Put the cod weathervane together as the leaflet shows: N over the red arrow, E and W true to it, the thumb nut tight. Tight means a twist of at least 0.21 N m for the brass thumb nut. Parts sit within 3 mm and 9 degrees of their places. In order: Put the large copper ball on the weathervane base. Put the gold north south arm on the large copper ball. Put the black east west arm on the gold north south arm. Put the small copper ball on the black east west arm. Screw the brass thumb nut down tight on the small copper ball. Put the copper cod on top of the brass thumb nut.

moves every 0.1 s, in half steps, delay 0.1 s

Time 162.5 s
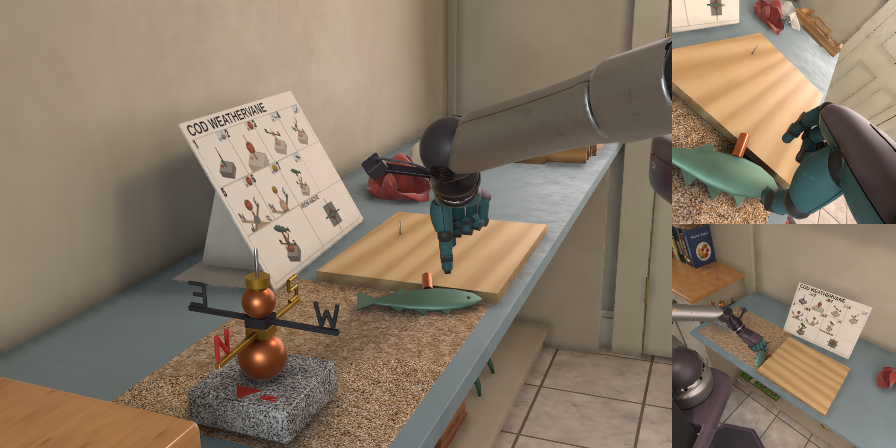C516 R536591529504598519522480595039t515511624i515584626m506544574r490540566l479539560e581518424

R469572510
R475580510504502498500
R486572507
R496560502
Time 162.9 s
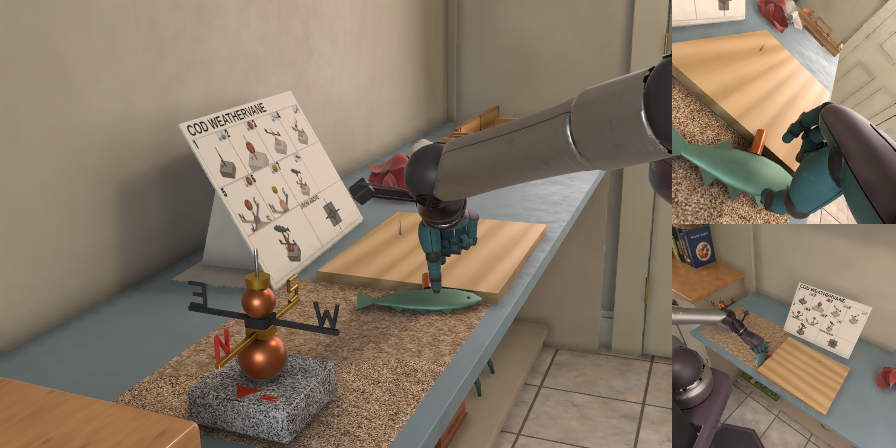C516 R532600530506598521523478595039t515511624i515584626m506544574r490540566l479539560e577525427

R500536500
hold
R502506502
hold
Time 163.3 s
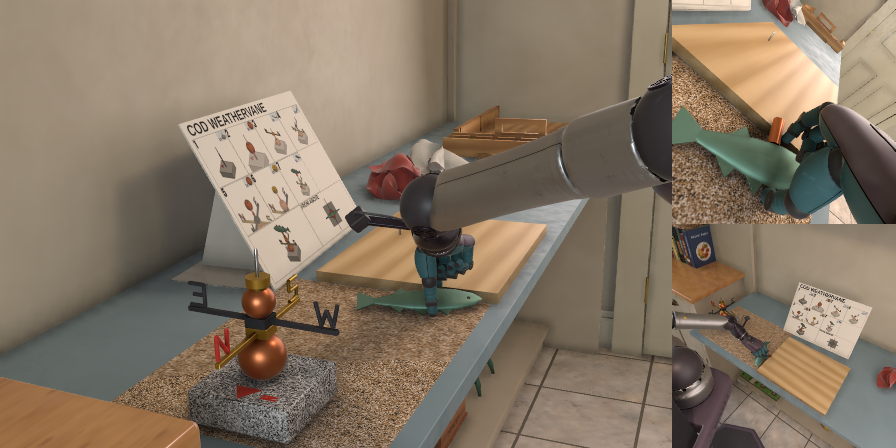C516 R531608530506597522524477594039t515511624i515584626m506544574r490540566l479539560e576530428

hold
Rt501506500i500495500
hold
hold
Rt500504500i500495500
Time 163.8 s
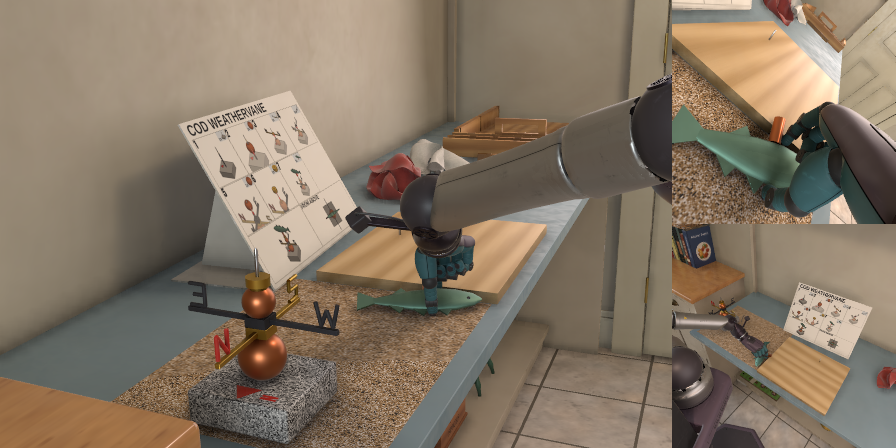C516 R531608530506597522524478595032t515515624i515580626m506544574r490540566l479539560e576530428

Ri500495500
Rt500503500
Rt500502500
Rt500506499i500493499m500500498r500500498l500500498
Rt501511499i501489498m500500497r500500497l501500497
Rm500500497
Rt500512498i501488498m500500497r500500497l501501497
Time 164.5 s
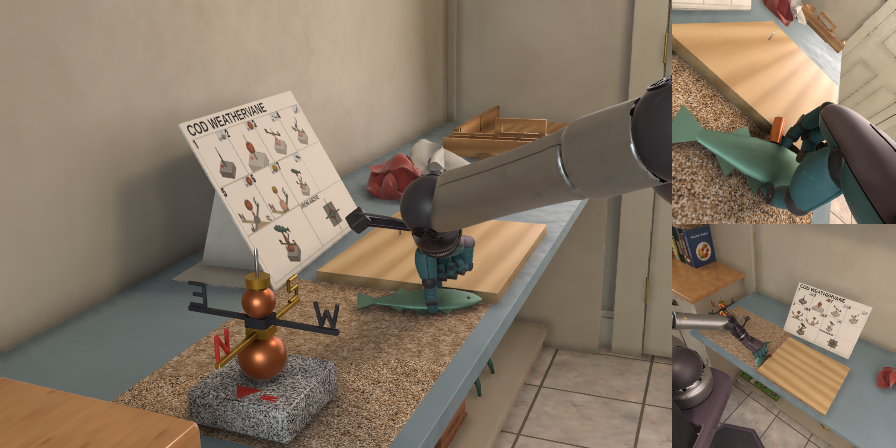C516 R531608530506597522524477594028t515517624i515575625m506544572r490540563l479539557e576530428

Rt500508499i501492499m500500497r500500497
Rt500507499m500500497l500500498
Rm500500497r500501498l500500498
R502498500
R500498496
R497498492
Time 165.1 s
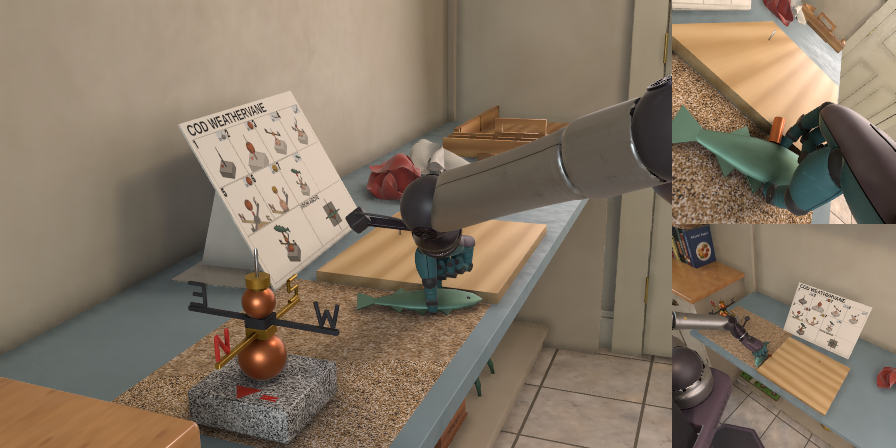C516 R531608530506597522524477594028t515517624i515575625m506544567r490541560l479540554e576530428

R495500486
R493500482498500500500
R493502480494500502500
R491502483488500503500
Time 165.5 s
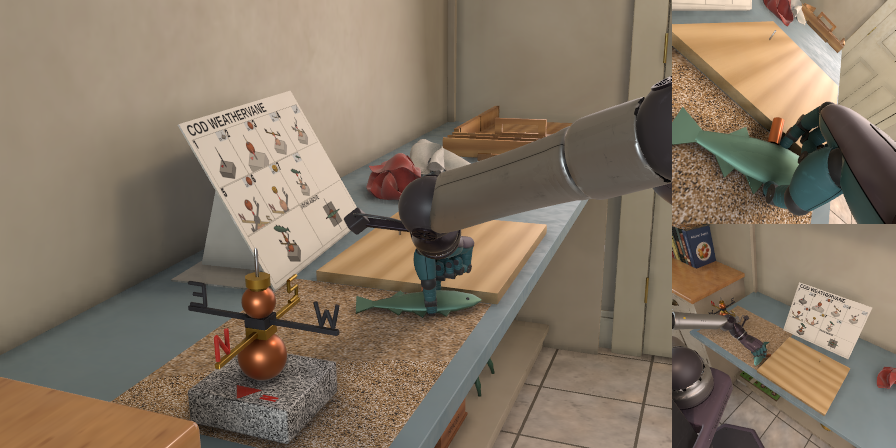C516 R530608528506597522524477594027t515518624i515575625m506544566r490541560l479540554e577530427

R493504484480500505500
R493506488474500506500e469450514
R497508492472500506500
R498508496478500505500t500503500i500496500
